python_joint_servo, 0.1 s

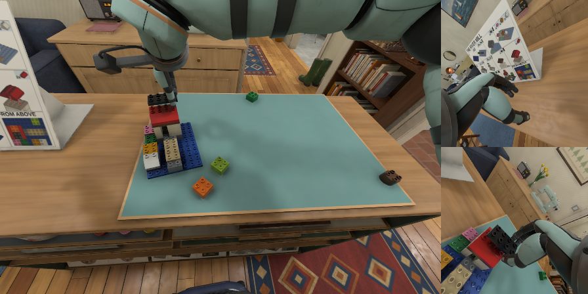R joints 139 40 -93 91 -120 84 -129, 584 44 129, 3 -4 -100, 99 16 2, 27, tips 13 20 105, 18 59 105, 3 60 105. L joints 153 104 -103 136 131 -126 139, 437 322 151, 0 0 -100, -77 -64 0, 44, tips 12 -11 104, 18 -67 105, 3 -67 105. Torso joints 104. Base. Head -9 32. Camera 252 -11 344, 62 -13 -77, -14 -99 5
right.servo_j([2.421, 0.690, -1.627, 1.595, -2.090, 1.463, -2.255])
right.gripper.move(0.027)
right.move_thumb(0.013, 0.020, 0.105)
right.move_index(0.018, 0.059, 0.105)
right.move_middle(0.003, 0.060, 0.105)
left.servo_j([2.675, 1.816, -1.800, 2.376, 2.287, -2.192, 2.434])
left.gripper.move(0.044)
left.move_thumb(0.012, -0.011, 0.104)
left.move_index(0.018, -0.067, 0.105)
left.move_middle(0.003, -0.067, 0.105)
torso.move(0.104)
base.move(0.000, 0.000, 0.000)
head.move(-0.149, 0.551)

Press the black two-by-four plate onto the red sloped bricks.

right.servo_j([2.406, 0.671, -1.631, 1.593, -2.108, 1.450, -2.228])
right.gripper.move(0.012)
right.move_thumb(0.013, 0.028, 0.103)
right.move_index(0.018, 0.052, 0.104)
right.move_middle(0.003, 0.057, 0.105)
left.move_index(0.018, -0.068, 0.105)
